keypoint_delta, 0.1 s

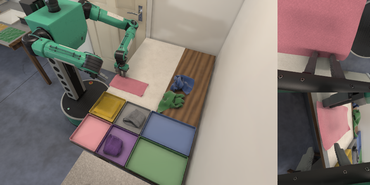R -271 985 901, 81 52 -25, 48 -85 -22, 50. L -137 999 965, 0 100 -1, -91 1 42, 30. Base. Camera 1013, 0 79 61, 100 0 0

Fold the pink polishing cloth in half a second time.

R500500500 L499503501495499502503500498 B500500500
